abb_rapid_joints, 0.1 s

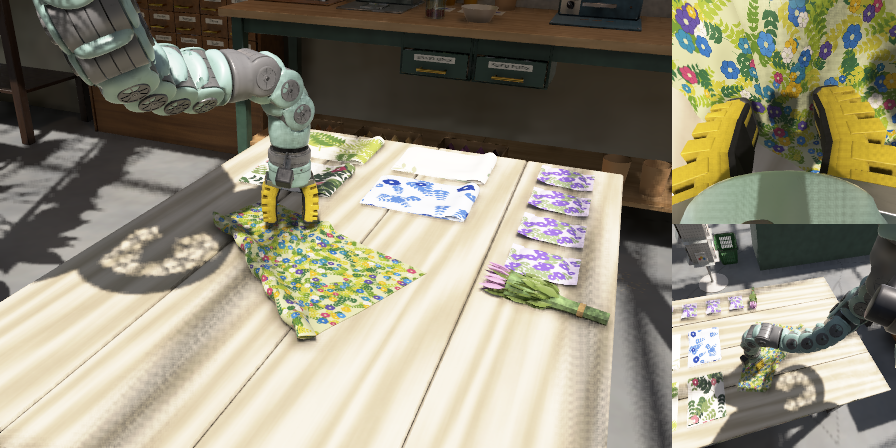R joints 7 7 -25 15 -44 -30 -60, 562 174 32, 0 2 -100, -96 26 1, 41. Torso joints 698. Camera 233 -797 513, 35 83 -44, 92 -39 2
MoveAbsJ [6.9,6.5,-24.7,15.1,-44.5,-29.7,-59.5], vmax, fine, tool0;
g_MoveTo 40.6;
Set_torso [698.2];

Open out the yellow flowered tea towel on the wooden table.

MoveAbsJ [5.2,5.5,-24.7,18.4,-46.1,-31.9,-67.2], vmax, fine, tool0;
g_MoveTo 6.6;
